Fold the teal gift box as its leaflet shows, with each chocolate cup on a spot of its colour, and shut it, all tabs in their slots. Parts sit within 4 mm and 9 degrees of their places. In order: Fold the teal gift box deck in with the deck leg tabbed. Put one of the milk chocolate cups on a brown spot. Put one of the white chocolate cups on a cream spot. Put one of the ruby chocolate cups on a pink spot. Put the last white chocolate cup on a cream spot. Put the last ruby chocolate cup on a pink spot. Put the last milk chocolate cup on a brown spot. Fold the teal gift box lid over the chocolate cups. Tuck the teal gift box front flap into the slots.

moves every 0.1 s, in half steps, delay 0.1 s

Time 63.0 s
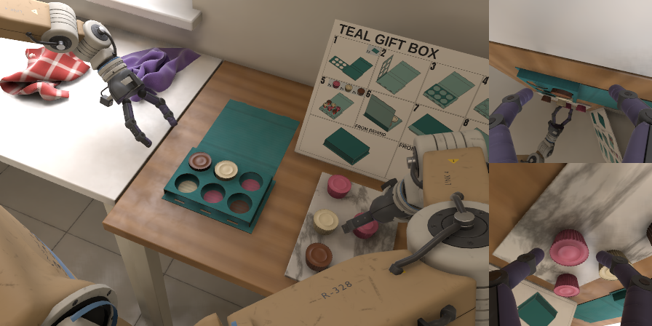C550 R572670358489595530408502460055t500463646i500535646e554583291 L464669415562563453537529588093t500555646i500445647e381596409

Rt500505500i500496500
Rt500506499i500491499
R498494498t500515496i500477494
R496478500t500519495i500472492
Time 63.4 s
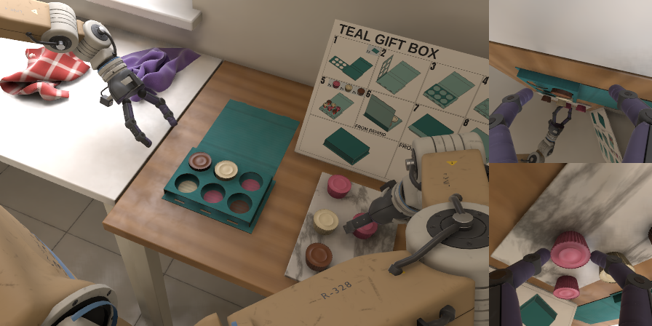C550 R572670358489595530408502460046t500468646i500531646e554583290 L464669415562563453537529588093t500555646i500445647e381596409

R494460502t500517496i500476493
R481444507t500516496i500478494
R465442513t500513497i500482495
R438456527t500510498i500485497
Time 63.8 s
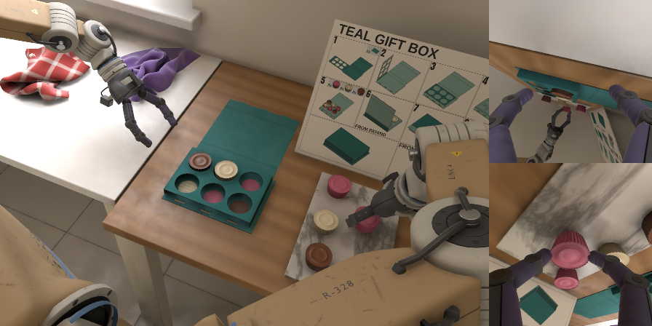C550 R570662359489595531408502461043t500469645i500529646e553578290 L464669415562563453537529588093t500555646i500445647e381596409

R415478537t500509498i500487497
R406496543t500508499i500489498
R404504542t500507499i500490498e479496542
R402506542e476500546
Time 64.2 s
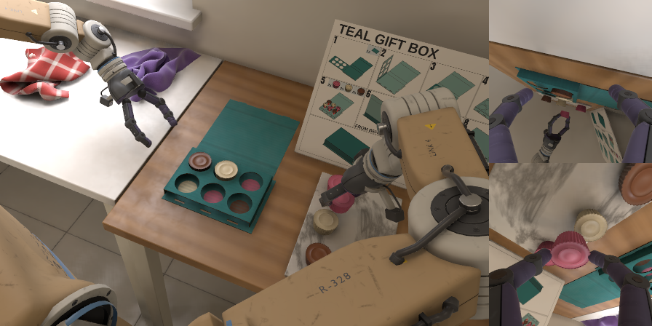C550 R554659367489595530408502461044t500469646i500530646e551576295 L464669415562563453537529588093t500555646i500445647e381596409

R402504540500500500500t500506499i500491498e472502550
R402506542i500492499
R404506542t500505499i500493499
R408508541
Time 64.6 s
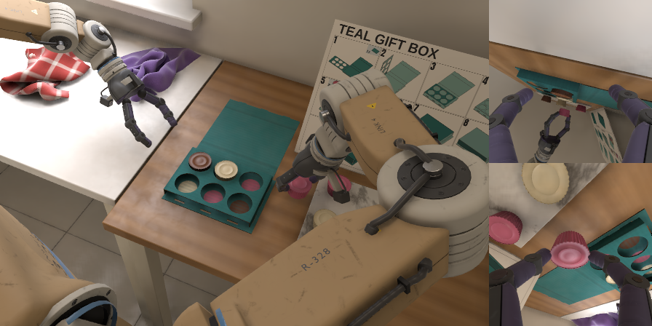C550 R534661377489595530408502461045t500468646i500530647e545577305 L464669415562563453537529588093t500555646i500445647e381596409

R417508535
R431506529t500504499i500494499
R452500520
R473500510
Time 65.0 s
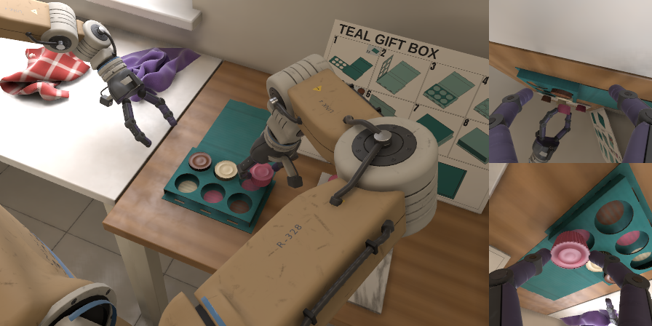C550 R519663384489595530408502461045t500468646i500530647e538579313 L464670415562563453537529588093t500555646i500445647e381596409

hold
Rt500506499i500492498
Ri500491498
hold
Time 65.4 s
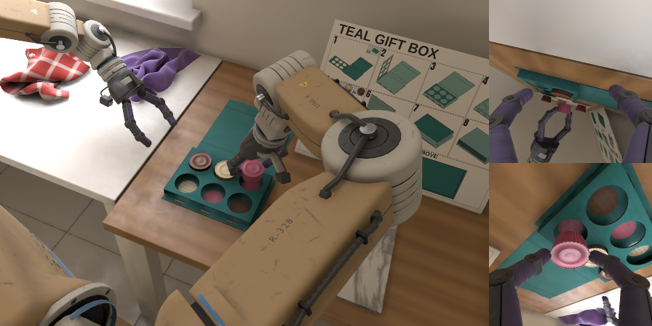C550 R517663385489595530408502461045t500468646i500530647e538579314 L464669415562563453537529588093t500555646i500445647e381596409

hold
Ri500492498
R502496496
hold
R500498496
hold
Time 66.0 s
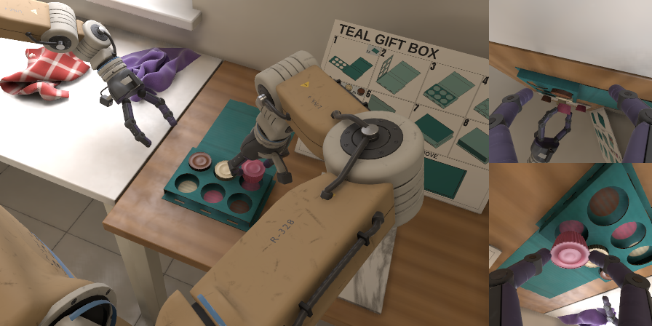C550 R517663385489595530408502461045t500468646i500530646e538579313 L464669415562563453537529588093t500555646i500445647e381596409

hold
R500510496
R500524496
R498532496
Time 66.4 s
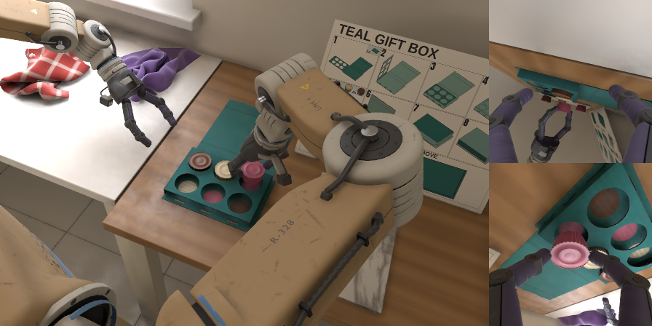C550 R517666385489595530408502461045t500468646i500530646e538581314 L464669415562563453537529588093t500555646i500445647e381596409

R498530498
R498522498
R500514496t500505499i500493499
Rt500502500i500498500
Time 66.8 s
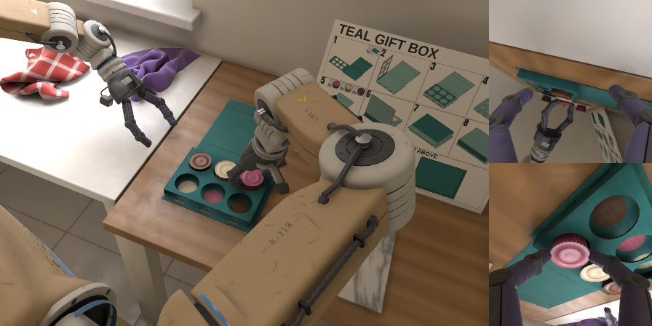C550 R517671385489595530408502461045t500468646i500530646e538584314 L464670415562563453537529588093t500555646i500445647e381596409

R500498496t500499500i500501500
R498494498t500497500i500503500
R498486498t500495500i500505500
R498470498t500491500i500510500
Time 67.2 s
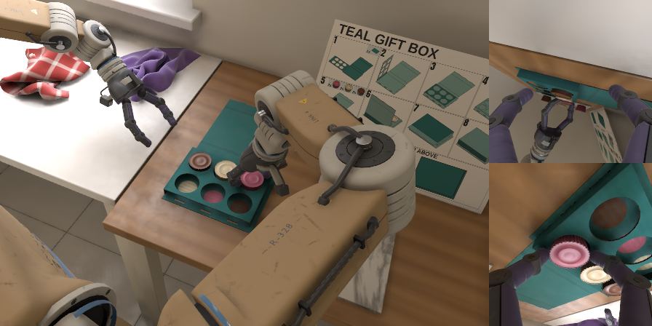C550 R517670385489595530408502461051t500465646i500532646e538584314 L464670415562563453537529588093t500555646i500445647e381596409

R504460494t500494500i500508500
R526464480i500505500
R551470464e529480464
R572482448e540486449
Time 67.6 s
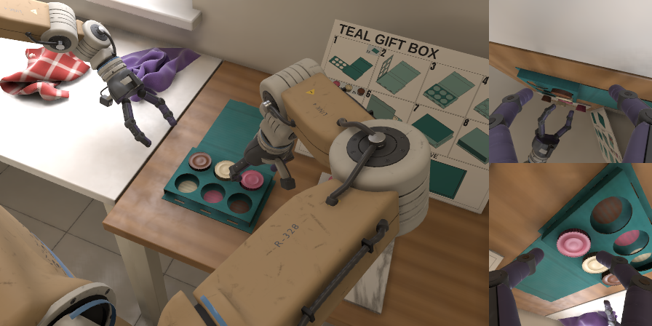C550 R522664381489595530408502461064t500459646i500540646e541579310 L464669415562563453537529588093t500555646i500445647e381596409

R585488441e543492441
R587494435e541496437
R581492438
R579490438
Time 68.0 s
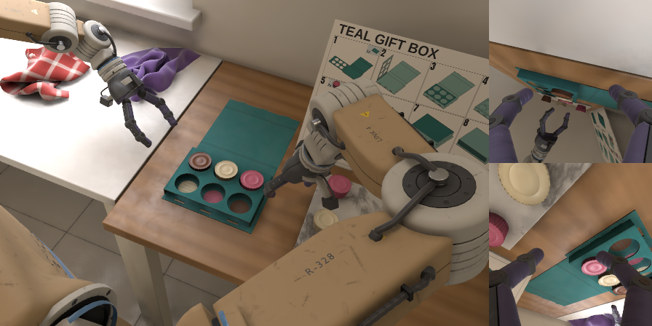C550 R540662369489595531408502461064t500459646i500540646e550577296 L464669415562563453537529588093t500555646i500445647e381596409

R571490445
R560494453
R545496463
R524496480
